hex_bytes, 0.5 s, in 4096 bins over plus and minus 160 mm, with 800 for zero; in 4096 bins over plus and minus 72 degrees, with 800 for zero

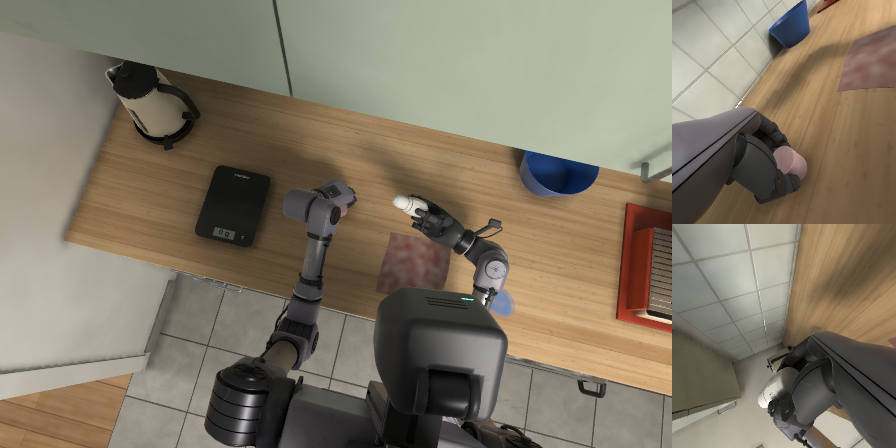R 184 963 283, -81 -56 16, -31 64 70, 33, tips 15 22 124, 23 70 126, 5 70 125, -12 43 56, -28 40 51. L 13 1168 340, 0 100 1, -81 1 -59, 30, tips 16 -23 124, 22 -69 124, 5 -67 125, -12 -43 56, -28 -40 50. Base. Camera 2094, 0 97 24, 100 0 0

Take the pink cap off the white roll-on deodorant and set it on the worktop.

7E688F7E98C58F1B25D02800800800800800800800800800800800800800800800800800800800800800D7E800800800800800800800800800800800800800800800800800800
